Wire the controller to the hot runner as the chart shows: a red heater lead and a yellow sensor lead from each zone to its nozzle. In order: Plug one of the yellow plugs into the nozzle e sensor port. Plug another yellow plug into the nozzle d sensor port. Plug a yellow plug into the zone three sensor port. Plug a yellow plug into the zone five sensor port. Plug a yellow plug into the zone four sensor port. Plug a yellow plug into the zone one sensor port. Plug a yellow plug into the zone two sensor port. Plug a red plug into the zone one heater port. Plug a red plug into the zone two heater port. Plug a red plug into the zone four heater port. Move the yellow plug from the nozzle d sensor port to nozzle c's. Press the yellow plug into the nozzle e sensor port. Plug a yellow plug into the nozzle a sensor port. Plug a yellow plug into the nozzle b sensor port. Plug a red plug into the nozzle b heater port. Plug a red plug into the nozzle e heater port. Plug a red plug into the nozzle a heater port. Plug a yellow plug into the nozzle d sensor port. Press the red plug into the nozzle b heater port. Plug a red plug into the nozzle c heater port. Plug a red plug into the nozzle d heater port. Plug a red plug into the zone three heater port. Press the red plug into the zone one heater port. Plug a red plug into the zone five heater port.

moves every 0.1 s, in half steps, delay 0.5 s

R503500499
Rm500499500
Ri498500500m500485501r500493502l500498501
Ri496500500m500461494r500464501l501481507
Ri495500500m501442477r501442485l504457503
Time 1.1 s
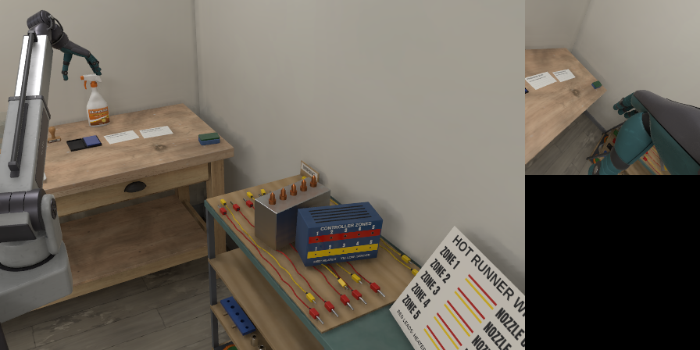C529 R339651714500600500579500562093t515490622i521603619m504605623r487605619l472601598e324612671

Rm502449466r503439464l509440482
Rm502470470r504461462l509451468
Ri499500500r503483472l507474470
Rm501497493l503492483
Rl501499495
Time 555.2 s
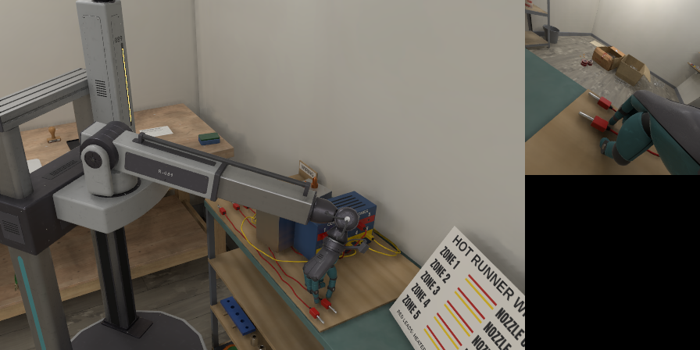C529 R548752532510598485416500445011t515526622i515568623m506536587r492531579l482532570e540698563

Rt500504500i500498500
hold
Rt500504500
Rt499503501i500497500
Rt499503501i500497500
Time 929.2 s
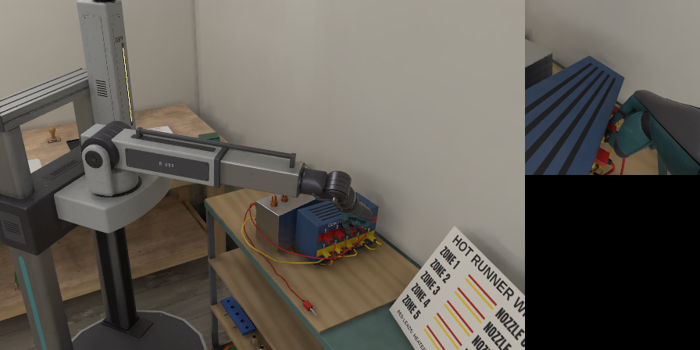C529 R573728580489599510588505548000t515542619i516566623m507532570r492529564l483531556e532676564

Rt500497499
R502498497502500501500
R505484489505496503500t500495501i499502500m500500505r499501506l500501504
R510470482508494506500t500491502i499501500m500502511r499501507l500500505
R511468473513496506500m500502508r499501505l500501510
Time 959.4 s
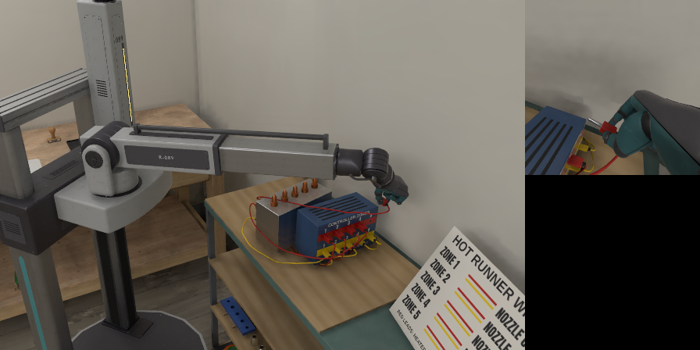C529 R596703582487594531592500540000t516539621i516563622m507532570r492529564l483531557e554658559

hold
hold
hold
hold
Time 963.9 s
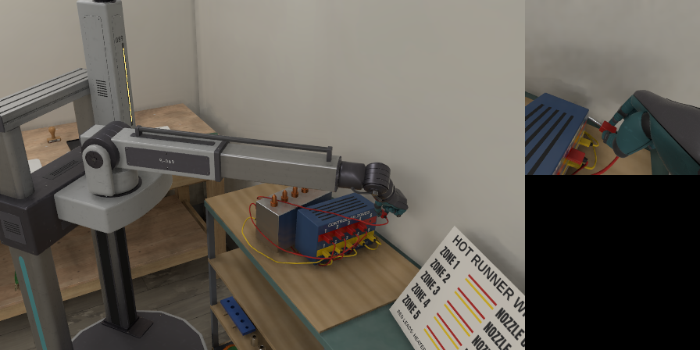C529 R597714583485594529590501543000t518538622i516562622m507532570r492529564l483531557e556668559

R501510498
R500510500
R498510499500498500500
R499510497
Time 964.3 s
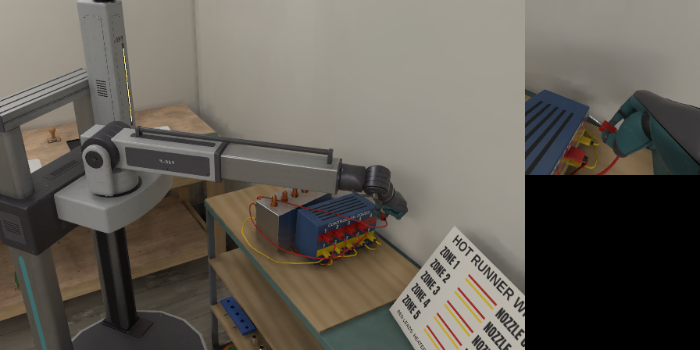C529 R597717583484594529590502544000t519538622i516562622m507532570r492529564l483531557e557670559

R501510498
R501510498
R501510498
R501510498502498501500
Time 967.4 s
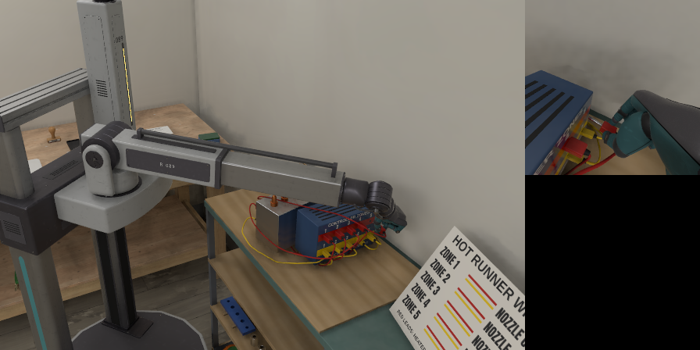C529 R598729584481594528588504547000t516538621i516562622m507532570r492529564l483531557e560680559

R498498503
R498498503500500500500
R498498503
R496498502
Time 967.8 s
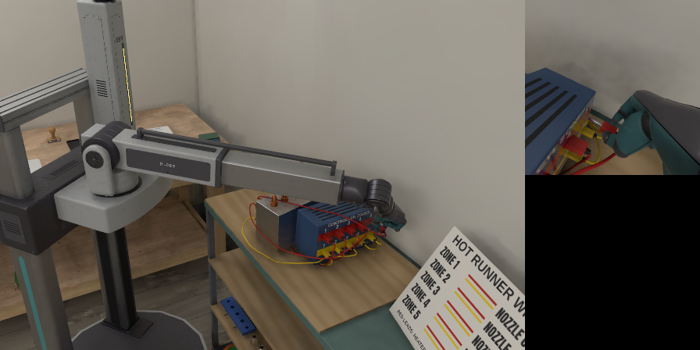C529 R597729584482595524587503550000t516538621i516562622m507532570r492529564l483531557e559680560

R496500502
R498500503
R497500505
R494500506
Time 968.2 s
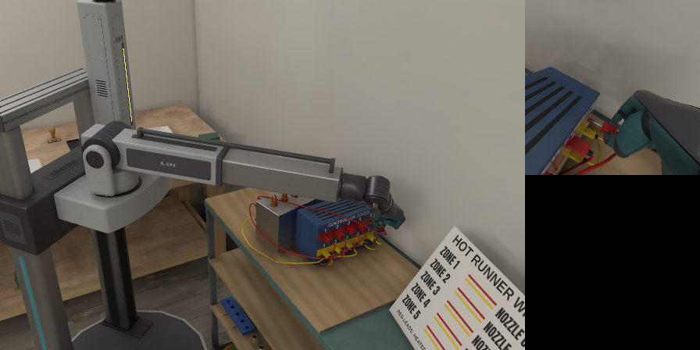C529 R597728585483596521585503552000t515538621i516562622m507532570r492529564l483531557e559679563

R498498499500500500500
R499500497t508535479i509458478
hold
hold
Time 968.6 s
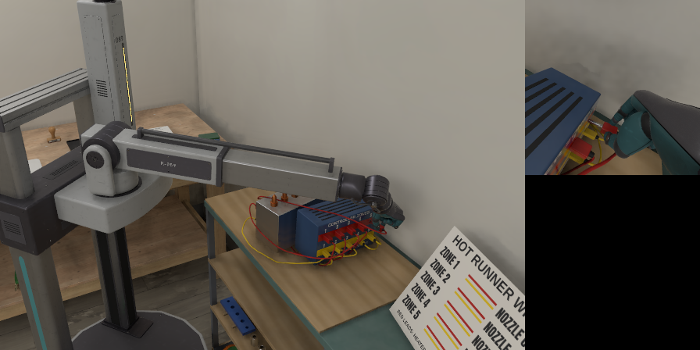C529 R596728586484596521585503552000t513539621i516563622m507532570r492529564l483531557e558678563

hold
hold
R499500497
R502500494
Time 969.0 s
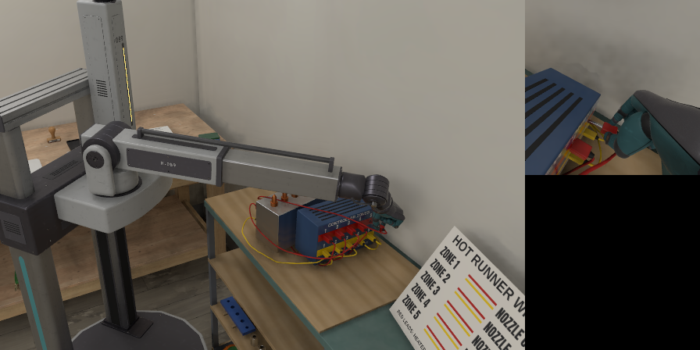C529 R596728586484597520586503552000t513539621i516563622m507532570r492529564l483531557e558678564

R503500495
R506498499
hold
hold
hold
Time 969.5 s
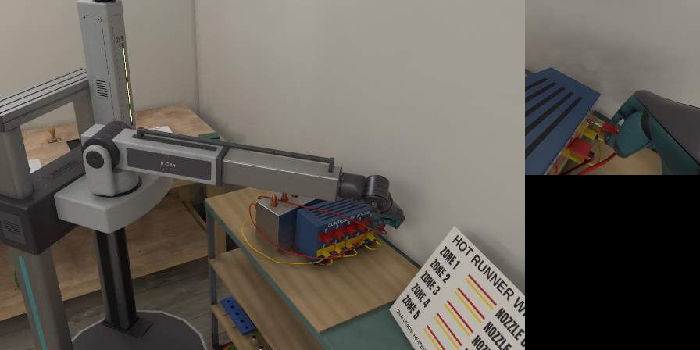C529 R596728586484597521586503552000t514539621i516563622m507532570r492529564l483531557e558678563

hold
hold
hold
hold
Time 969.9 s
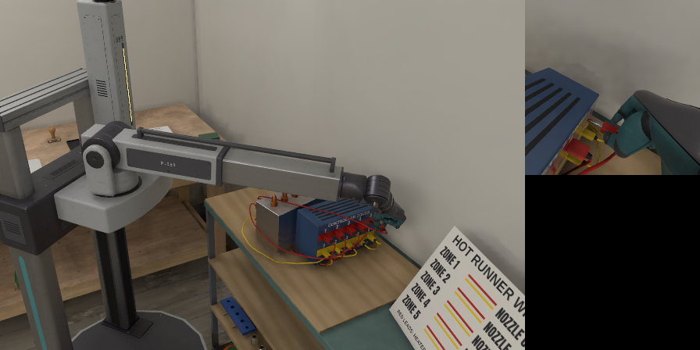C529 R597728586484597521585503552000t515539621i516563622m507532570r492529564l483531557e559678563

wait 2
R499500497502502501500
R496500495503510502500
R495500497502512501500
R496500499
R498500503500502500500
R498500503
Rt508536478i509459478
R499500502
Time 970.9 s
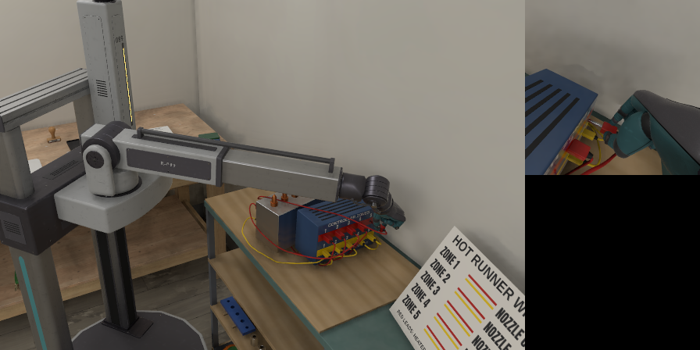C529 R597728585484596522588504548000t514539621i516563622m507532570r492529564l483531557e558679563

R498500503
R495498504
R496498502
hold
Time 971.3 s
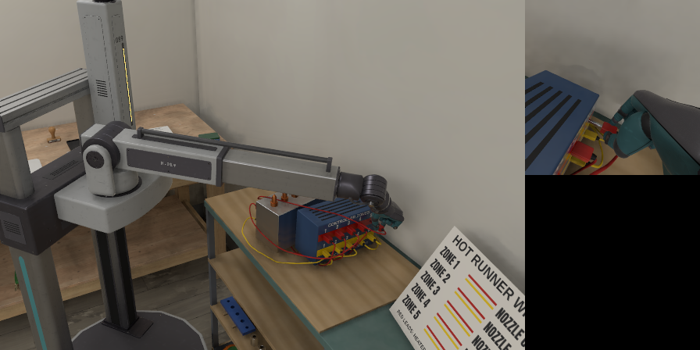C529 R596728586484596523589504546000t514539621i516563622m507532570r492529564l483531557e557679564

hold
hold
R499500502
R497500505
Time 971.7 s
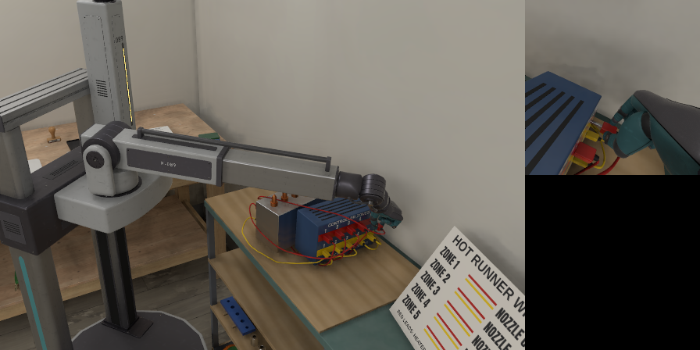C529 R596728587484596523589504546000t515538621i516562622m507532570r492529564l483531557e556679565

R495500504
R496500507
R496500507
R494500508
R494500508
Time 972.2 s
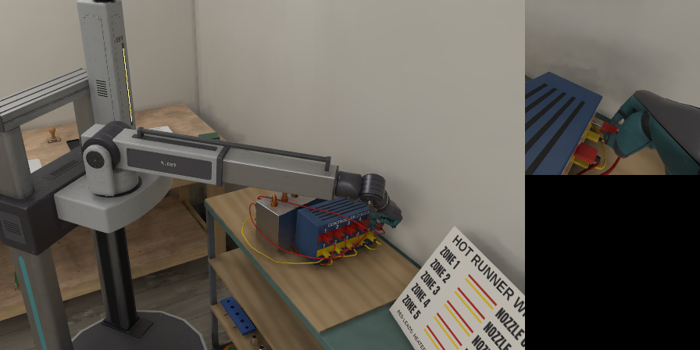C529 R595728588484596523589504546000t515538621i516562622m507532570r492529564l483531557e556679565

R493500507
R493500507
R493500510
R492500509
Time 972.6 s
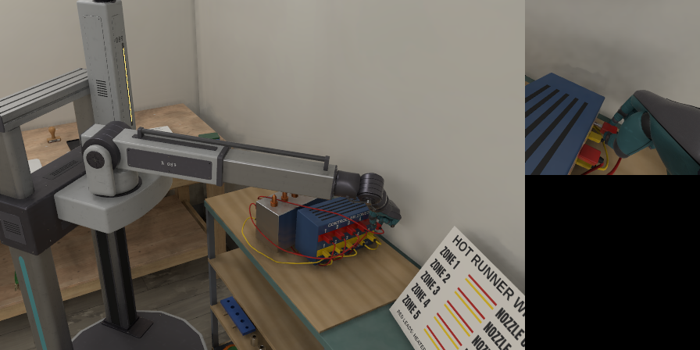C529 R595728589484596523589504546000t514538621i516562622m507532570r492529564l483531557e555679566

R490500508
R489500509
R488500511
R500498500500500500500t510535478
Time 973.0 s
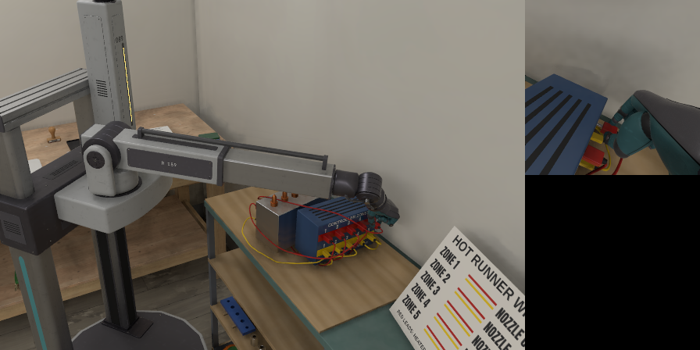C529 R594728590485596523589504546000t514539621i516563622m507532570r492529564l483531557e554679567

R503500499
R500500500
hold
hold
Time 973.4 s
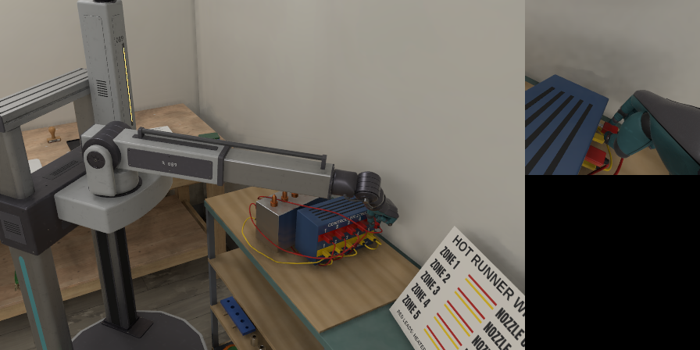C529 R593728590485596523589503546000t513539621i516563622m507532570r492529564l483531557e553678568

hold
R498500503502498501500
R495500504
R494500506
R491500506
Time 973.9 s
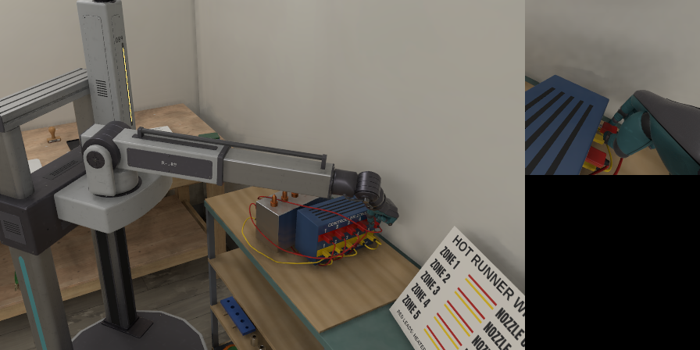C529 R594728590485596522589503546000t515539621i516563622m507532570r492529564l483531557e554679568

hold
hold
R491500506
R490500508
R490500508t510535478
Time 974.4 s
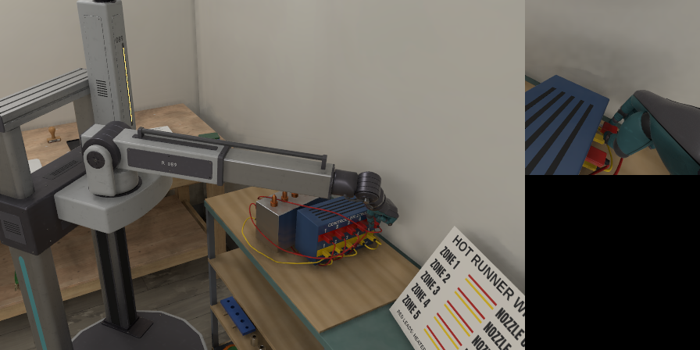C529 R593728591484596523589504546000t514539621i516563622m507532570r492529564l483531557e553679568

hold
hold
hold
R489500505
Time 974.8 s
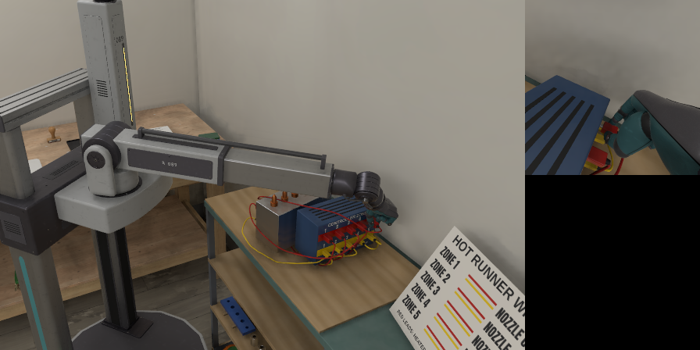C529 R593728591485596523589503546000t514539621i516563622m507532570r492529564l483531557e553678568

R488500507
R488500507t511534479
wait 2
R493500507
R493500510
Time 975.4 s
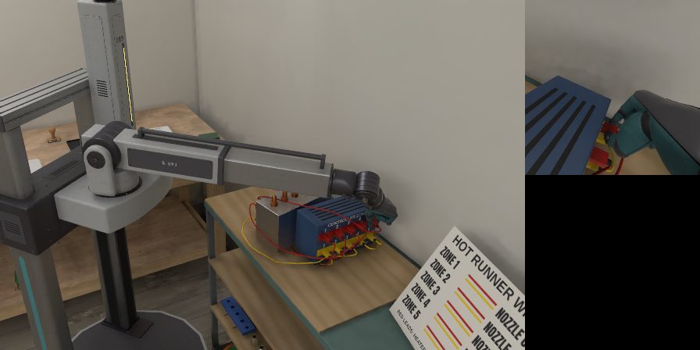C529 R593728591485596523589503546000t514540621i515564622m507532570r492529564l483531557e552678569

hold
hold
hold
R494500506
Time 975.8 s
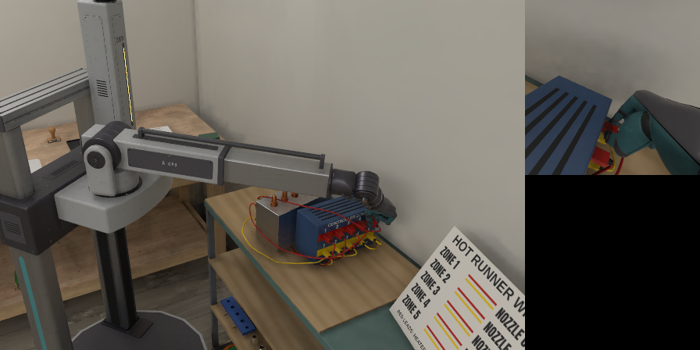C529 R592728591485596523589503546000t514541621i515565622m507532570r492529564l483531557e552678569

R491500506
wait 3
R496500502
R500500500
R504500498
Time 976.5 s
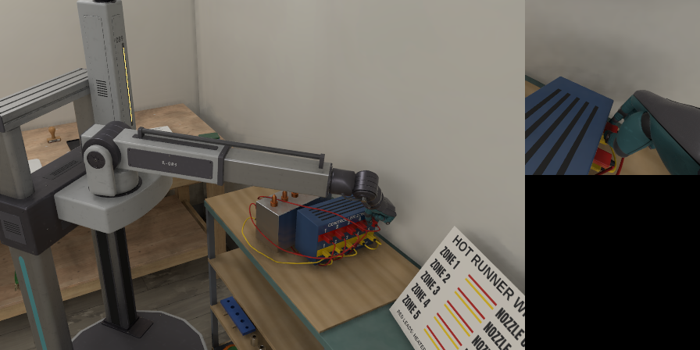C529 R592728592485596523589503546000t515540621i515564622m507532570r492529564l483531557e552678570

R506500494
hold
hold
hold
hold
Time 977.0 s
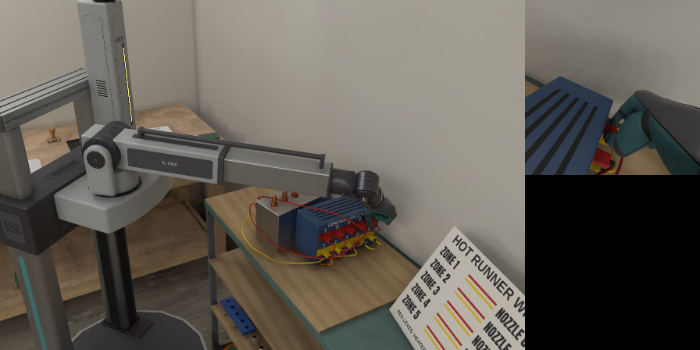C529 R592728592484596523589504546000t516540621i516564622m507532570r492529564l483531557e552679569

hold
Rt505519491i504477492r500500499
R501498498t499500500i499500500r500500501l501500500
Rt500499500i499501500r499500500l499500500
Ri499501500r500500499l499500500
R499500497i500501500r500500499l500500501
Rt501500500l501500500
Rt500497499i499503500
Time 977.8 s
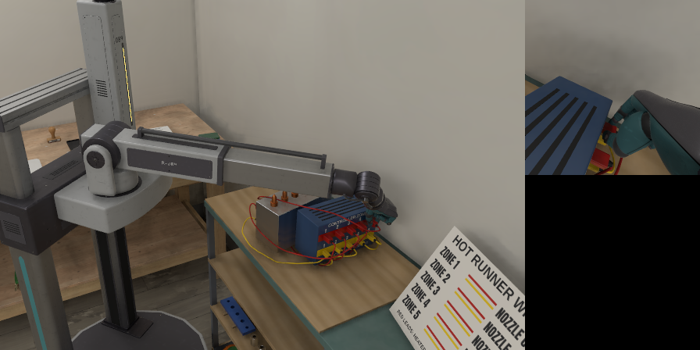C529 R593728592484596523588504547000t517539622i517563622m507532570r492529564l483531557e553679569

Ri499504500
R498496499t500499499i500501500
R499486497t500495500i500505500m500500503r499501504l500499505
R501472496t499492501m500502511r499501506l500500509
R503456492m500501508l500499508
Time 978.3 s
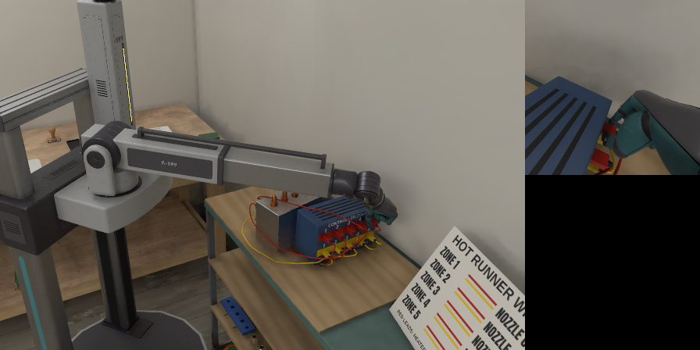C529 R593728592484596523589504546000t516536622i516566623m507532570r492529564l483531556e553679569

R503446488501500498500i499502500m500500508r500500506l500501508
R502442479504498498500i499500500m500501506r500500506
R499440473504496498500i500499500l500502504
R497450464504498498500i500498500r500501503
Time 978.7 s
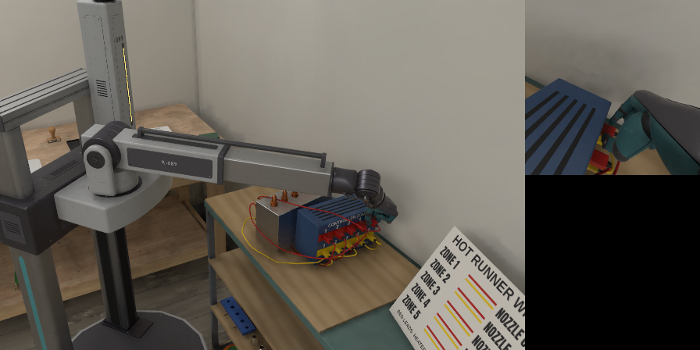C529 R593726592484596523589504546004t516532621i516570623m507532572r492529566l483531559e553678569

R497464462506500499500i500497500m499501503l500501502
R493476457506502502500m499501502r500501502l500501502
R489482449505506503500m500501502l500500502
R484484441504508501500m500502501
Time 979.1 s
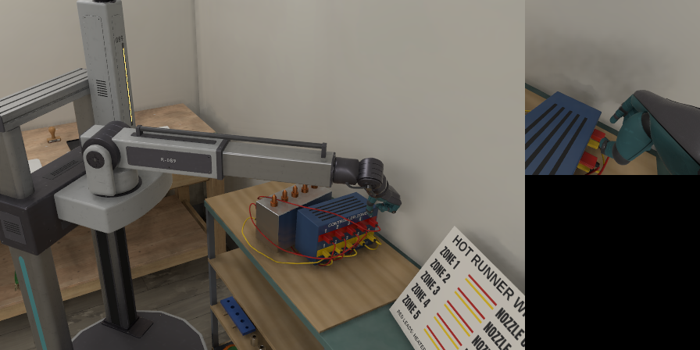C529 R593714589485596524588502547012t515526622i515573623m507533582r492530575l482531567e554669566

R482488442504506501500m500501501
R483494450503504502500m500501501
R487498462
R493500478502502501500
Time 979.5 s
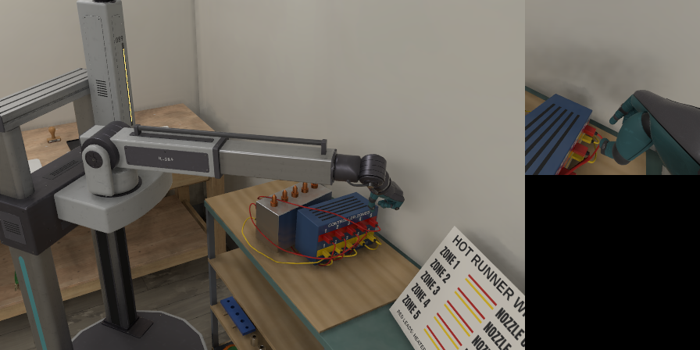C529 R592707580485595527589500547012t515526622i515570623m506535585r492531578l482532569e553662558

hold
hold
hold
R485484497t500495500i500505500
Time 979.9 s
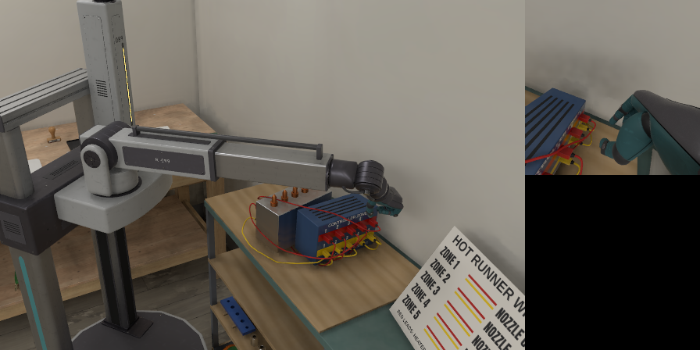C529 R589705569486594531590500543012t515526622i515570623m506536587r492531578l482532570e549661548

R467466495500502500500t500491500i500508500
R451450494t500488500i500511500
R441440494500502500500t500488500i500511500
R433440496500504500500t500488500i500511500
R429444498t500489500i500511499
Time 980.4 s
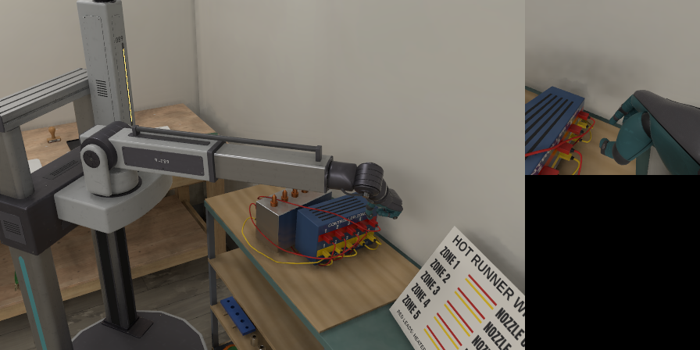C529 R588705567486594531591500542012t515526622i515570623m506536587r492531578l482532570e548661545

R426450498501502503500t500489499i500511498
R426454498501502503500t500489500i500511498
R424458502t500488500i500510497
R422460505502502501500t500489500i501509497
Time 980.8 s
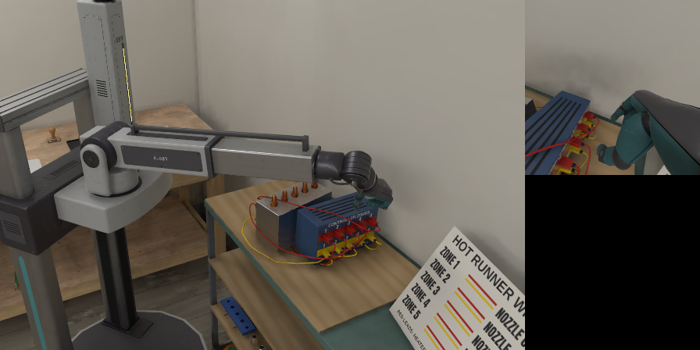C529 R580697567486594531591500541027t515516622i515579623m506536587r492531578l482532570e538652545

R419460506i500506498
R416464506i500503499
R415468508499502502500t500499500
R417470509
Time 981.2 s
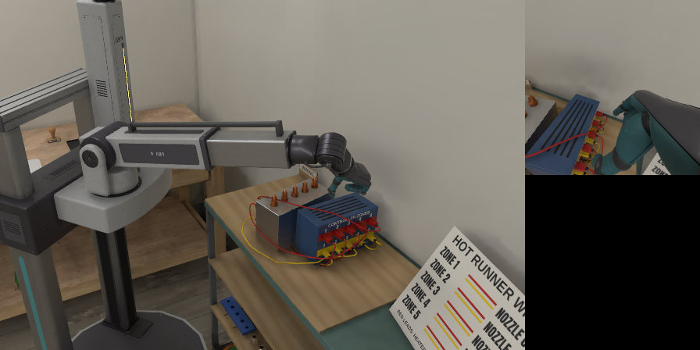C529 R564685567487594531592500538047t515502622i515593622m506536587r492531578l482532570e522642547

R432478507
R455488506502500501500
R480496501
R494498498
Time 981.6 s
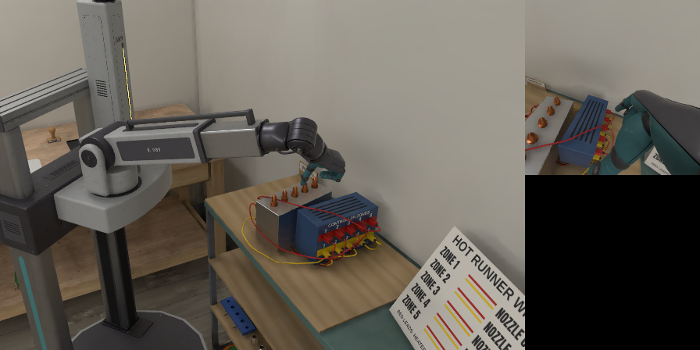C529 R544675568488594532593499537065t515490622i515603619m506536587r492531578l482532570e504636549

hold
hold
hold
hold
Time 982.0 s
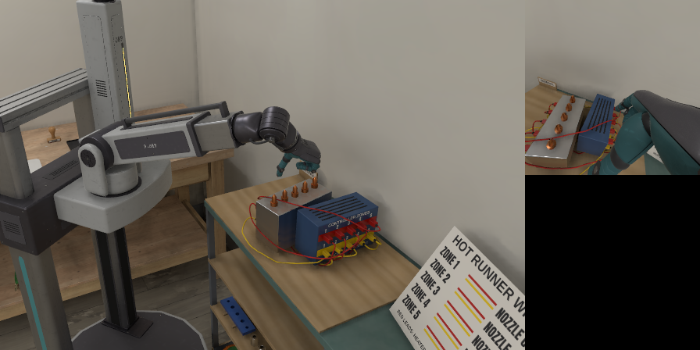C529 R529670571488594531594500535065t515490622i515603618m506536587r492531578l482532570e489632552

hold
hold
hold
hold
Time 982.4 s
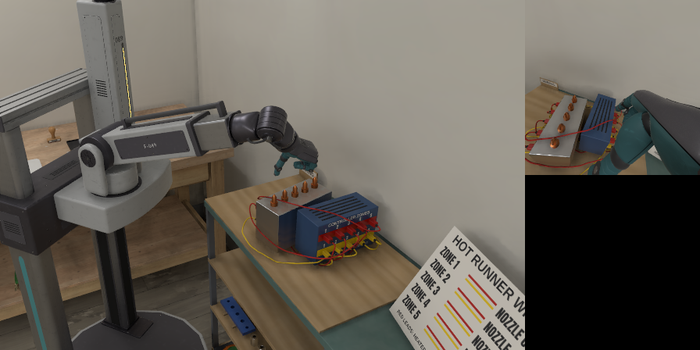C529 R529670571488594532593500536065t515490622i515603618m506536587r492531578l482532570e489632552

hold
hold
hold
hold
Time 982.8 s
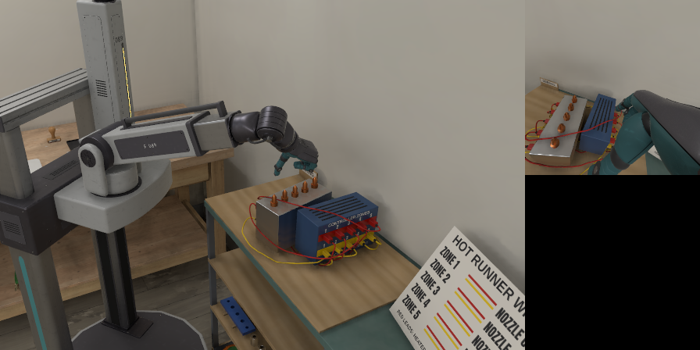C529 R529670571488594532593500536065t515490622i515603618m506536587r492531578l482532570e489632552

done
